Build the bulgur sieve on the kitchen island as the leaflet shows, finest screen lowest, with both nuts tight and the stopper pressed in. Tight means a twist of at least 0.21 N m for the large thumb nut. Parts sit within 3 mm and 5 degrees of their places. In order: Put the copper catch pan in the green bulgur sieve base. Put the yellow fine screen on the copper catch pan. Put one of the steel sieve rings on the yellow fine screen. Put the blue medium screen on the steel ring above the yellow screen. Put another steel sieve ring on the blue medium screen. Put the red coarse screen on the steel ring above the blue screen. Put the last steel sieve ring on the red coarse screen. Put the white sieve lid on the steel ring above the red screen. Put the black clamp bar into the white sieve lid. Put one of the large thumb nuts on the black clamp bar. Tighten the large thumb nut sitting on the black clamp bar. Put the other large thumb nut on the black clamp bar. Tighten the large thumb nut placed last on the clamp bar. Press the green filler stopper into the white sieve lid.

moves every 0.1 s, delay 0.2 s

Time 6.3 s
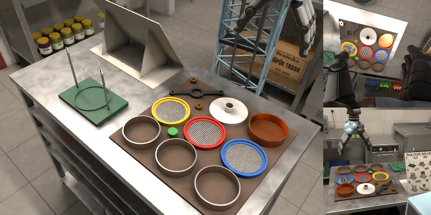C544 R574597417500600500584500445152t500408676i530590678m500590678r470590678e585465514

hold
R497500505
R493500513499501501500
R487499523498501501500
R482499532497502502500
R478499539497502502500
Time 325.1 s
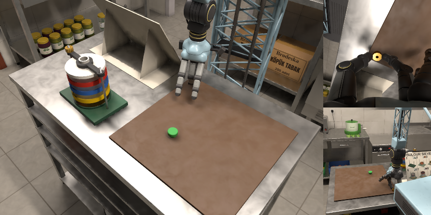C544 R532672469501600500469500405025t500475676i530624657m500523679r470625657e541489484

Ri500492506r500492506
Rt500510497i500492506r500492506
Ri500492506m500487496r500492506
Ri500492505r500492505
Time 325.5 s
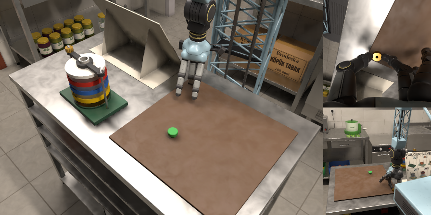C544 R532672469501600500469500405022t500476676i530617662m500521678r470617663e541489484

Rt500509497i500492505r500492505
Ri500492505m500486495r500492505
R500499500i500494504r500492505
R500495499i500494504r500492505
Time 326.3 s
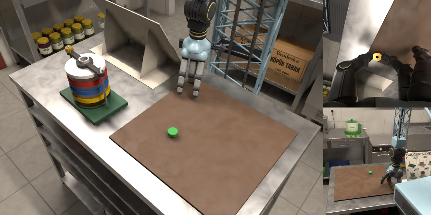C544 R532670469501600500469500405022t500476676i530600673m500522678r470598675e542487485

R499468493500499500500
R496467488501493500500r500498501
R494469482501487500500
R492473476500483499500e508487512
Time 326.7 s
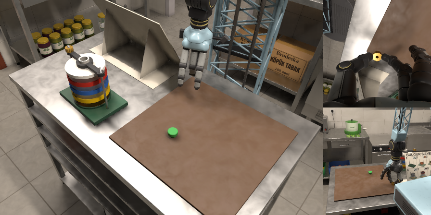C544 R532658467500600500470500405022t500476676i530594676m500522678r470595676e547478491

R491476473500481499500e503491510
R490477472500480500500e500494509
R490478473500480500500e497495509
R491479474500480500500
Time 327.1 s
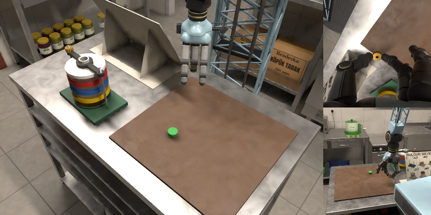C544 R528647457501600500494500400022t500476676i530594676m500522678r470595676e550472497

R491480474500480500500
R491481472500480500500
R489481472500480500500
R486481475499480500500
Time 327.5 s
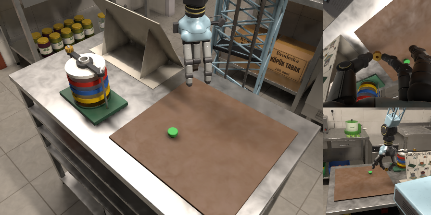C544 R524639447501600501521501402022t500476676i530594676m500522678r470595676e549470500

R484482480499480500500
R481484485500480500500
R478486488500480500500
R475488489500480499500
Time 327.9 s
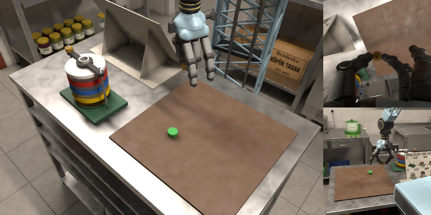C544 R519631437500600500548500412022t500476676i530594676m500522678r470595676e546470502

R474488492499480499500
R473488494499480500500
R474488494500480501500
R475489494500481500500
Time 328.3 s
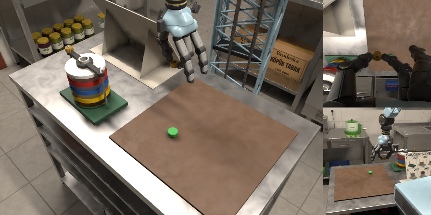C544 R509626433501600500571500429022t500476676i530594676m500522678r470595676e538472505

R474489494500481500500
R473489494499480500500
R473488492499480500500
R473488493500480500500
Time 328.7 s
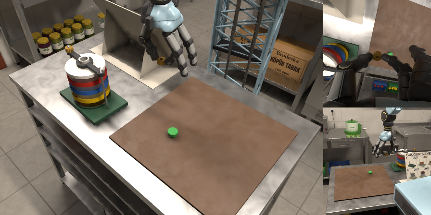C544 R498622431501600501587500451022t500476676i530594676m500522678r470595676e532474509

R473489493500480500500
R474489494500480500500
R474489494500481500500
R473491495500481500500
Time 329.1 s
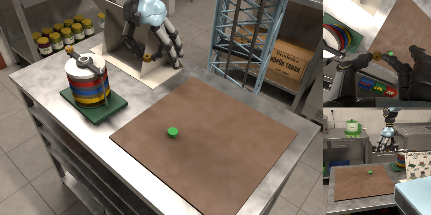C544 R488617428501600501598499478022t500476676i530594676m500522678r470595676e525477512

R473493496499480500500
R472495498499480500500
R471496501500480500500
R471498501500480501500
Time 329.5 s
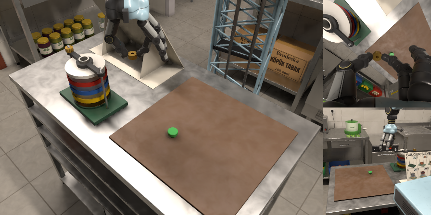C544 R477614426501600501600499506022t500476676i530594676m500522678r470595676e518481514

R471499502500480501500
R472499502499480500500
R471499503499481500500
R472499503499482500500
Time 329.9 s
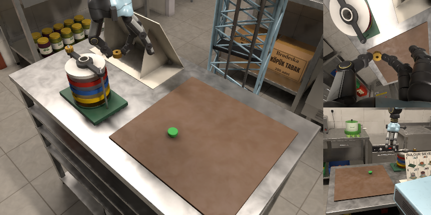C544 R465613427500600501594499533022t500476676i530594676m500522678r470595676e511486517

R474500503500483500500
R480503502500485500500
R485509502500488501500
R491514500
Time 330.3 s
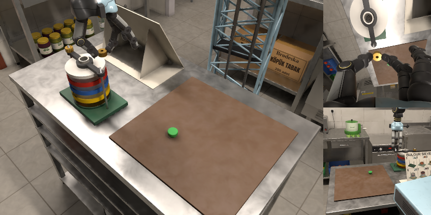C544 R455613428501600501583499556022t500476676i530594676m500522678r470595676e504492520

R496517499
R499518499500500500500
R500516500
R500510500
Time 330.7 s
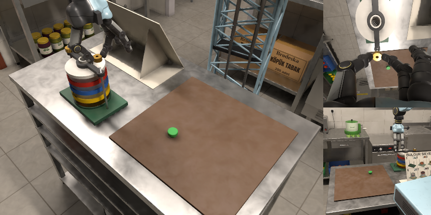C544 R451619428500600500578500562022t500476676i530594676m500522678r470595676e500497519

R501506500
hold
hold
hold
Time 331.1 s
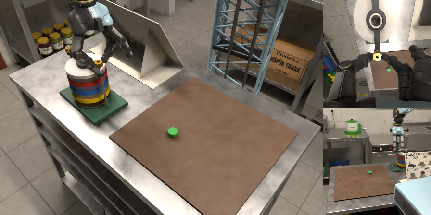C544 R451623428500600500578499563022t500476676i530594676m500522678r470595676e499499518

hold
R500501501
R500502501
R500502501
R501502500
R501502500
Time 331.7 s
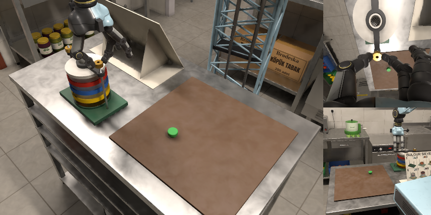C544 R451623428500600500578500562022t500476676i530594676m500522678r470595676e499499518

R501502500
R500502501
hold
R500501500
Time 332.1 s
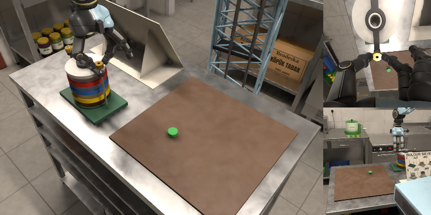C544 R452624428500600500578500562022t500476676i530594676m500522678r470595676e499499518

R500501500
R500502500
R500502501
R500503500
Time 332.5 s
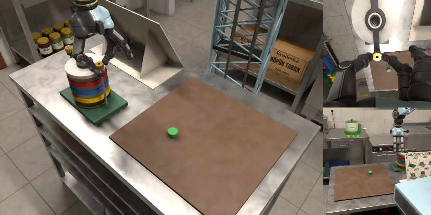C544 R452625429500600500578499562022t500476676i530594676m500522678r470595676e499500518

R500503500
R500503500
R500503500
R501503500
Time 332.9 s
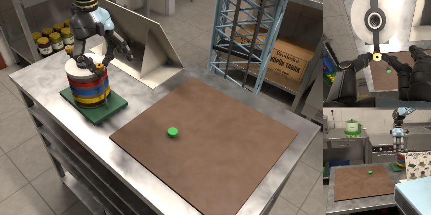C544 R451626429500600501578499562022t500476676i530594676m500522678r470595676e498500518

R500503500
R500503500
hold
R501502500
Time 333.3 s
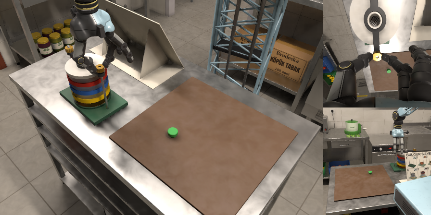C544 R452628429500600500578499562022t500476676i530594676m500522678r470595676e498501518

hold
R500501500
R500501500
hold
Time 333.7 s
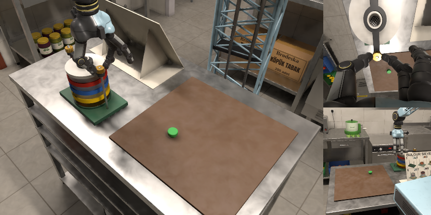C544 R452628429500600500578500562022t500476676i530594676m500521678r470595676e498501517

R500501501
hold
R500502501
R500500500
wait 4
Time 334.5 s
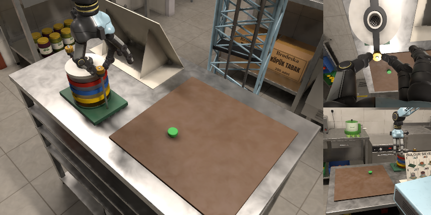C544 R452629429500600500578500562022t500476676i530594676m500521678r470595676e498502517

hold
R500500501500508500500
R500500501500518500500
R501500501500530500500
R500500500500538500500
R500500500500545500500
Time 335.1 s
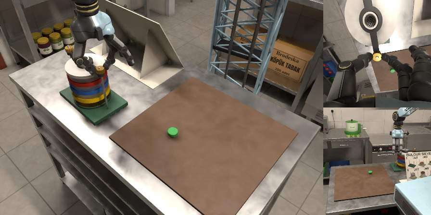C544 R452629429500600500587500549022t500476676i530594676m500521678r470595676e499501517

R500499500501549500500
R500499500501550500500
R500500500501550500500
R500500500500550501500
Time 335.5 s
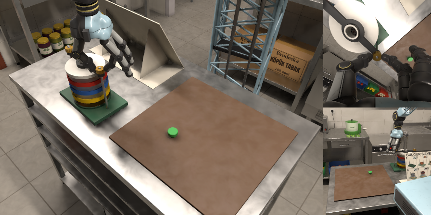C544 R452629429501600501599499489022t500476676i530594676m500521678r470595676e503498512

R500500500500551501500
R500500500501552500500
R499500500501552500500
R499500500501552500500
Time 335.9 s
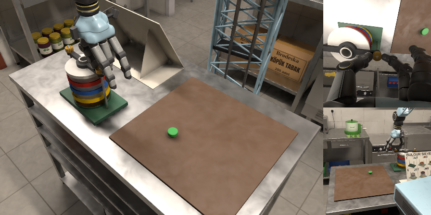C544 R452629429500600500568500427022t500476676i530594676m500522678r470595676e510496506

R500499501500552501500
R500500501500553501500
R500499501500553501500
R500499501501552500500
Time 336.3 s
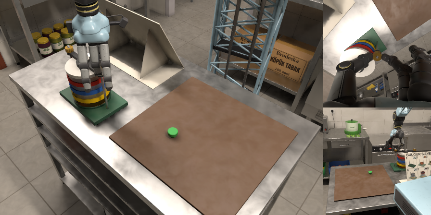C544 R452629429501600500502500400022t500476676i530594676m500522678r470595676e516495499

R500499501501552500500
R500499501500552500500
R500499501500553500500
R500499501500551500500
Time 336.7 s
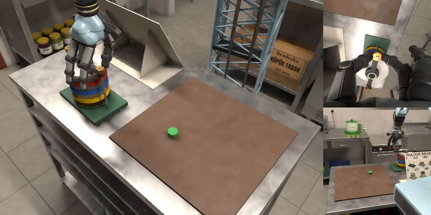C544 R452629429501600500434501425022t500477676i530594676m500522678r470595676e522494493

R500499501501545500500
R500499501501538501500
R500499501501528500500
R500499501500519500500
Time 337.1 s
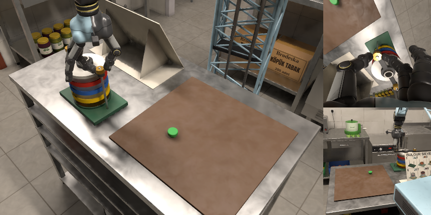C544 R452629429501600500402501482022t500476676i530594676m500522678r470595676e528495487

R500500501500509500500
hold
hold
R500500501500500500500t500506498m500490497
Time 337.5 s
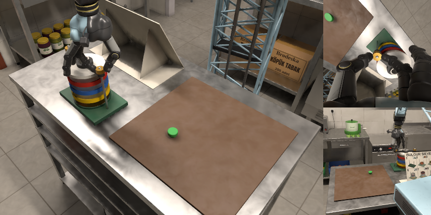C544 R452629429501600500400501506022t500476676i530594676m500522678r470595676e530496484

Rt500502499m500497499
Rt500499500m500501500
hold
Rt500499500m500501500
Rt500499500m500501500
Rt500497500i500502499m500503500r500502499
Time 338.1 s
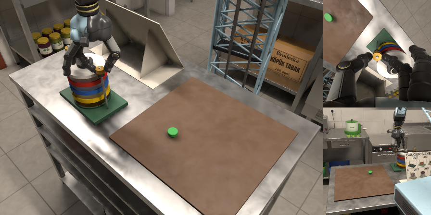C544 R452629429501600500400501506025t500475676i530594676m500523678r470595676e531496484

Rt500495500m500504500
Rt500496500i500504498r500504498
Rt500498500i500514493r500515491
R501499500500499500500i500521488r500517490
R500498500500493500500i500520488r500516490
R500498500500486500500i500513491r500513491
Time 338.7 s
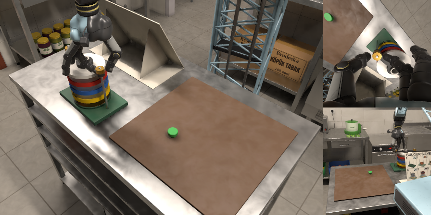C544 R452629429501600500400501506034t500470676i530600673m500527678r470600674e530496484

R499498500500479500500i500509493r500511492
R500499500500472500500i500506495r500509493
R500500500500462500500
R500500501500454500500i500502498r500502498
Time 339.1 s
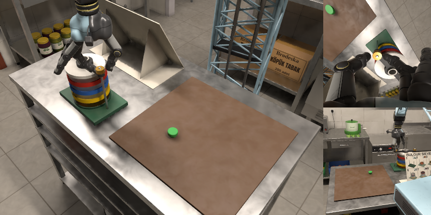C544 R452628429501600500401501489034t500470676i530620661m500528678r470619661e529495486

R500500500499450499500
R500499500499450499500
R500500501500450500500
R500500500500450500500
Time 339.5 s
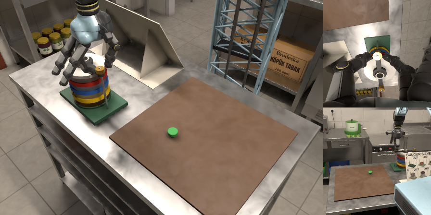C544 R452628429501600500424501435034t500470676i530624657m500528678r470624657e524494491

R500500500500449500500
R499500500500449499500
R500500500500449499500
R500500500499450500500
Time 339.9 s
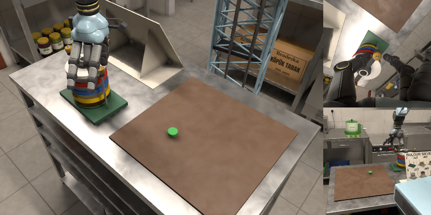C544 R452628429500600501485501401034t500470676i530624657m500528678r470624657e518494497

R500500500499450500500
R500499501500450500500
R500500500500450500500
R500500500500450499500
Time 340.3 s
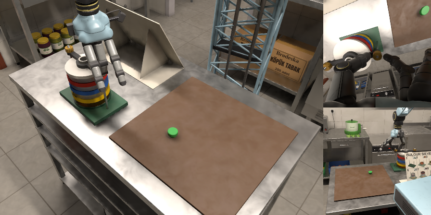C544 R452628429500600500553500415034t500470676i530624657m500528678r470624657e512495504

R500500500500449499500
R500500500499449500500
R500500500499449500500
R501499500500450500500
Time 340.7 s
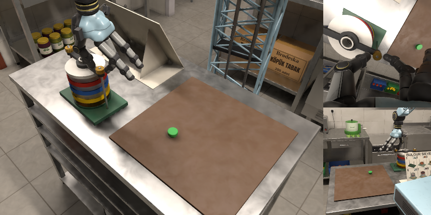C544 R451628429500600501595500470034t500470676i530624657m500528678r470624657e505497510

R500499500500450500500
R500501500500452499500
R499500501500461499500
R500500500500471500500
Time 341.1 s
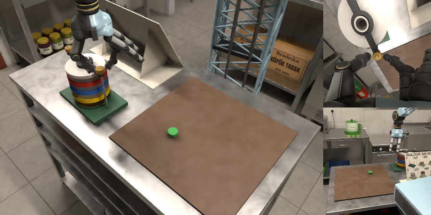C544 R452628429500600501592500539034t500470676i530624657m500528678r470624657e500500516

R500502500499478500500
R501504500499483500500
R499503501500490500500
hold
